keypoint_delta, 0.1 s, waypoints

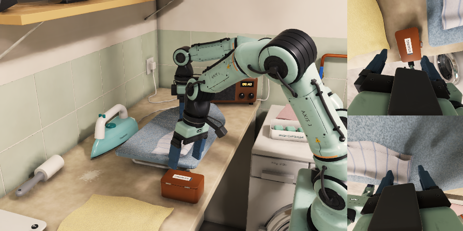R 30 520 1333, -2 100 -3, 1 3 100, 69. L 27 521 972, -19 98 6, 69 9 71, 94. Camera 654, 0 37 93, 100 1 0

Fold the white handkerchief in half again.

R506510502480498498519502493 L516516464485494516524506485
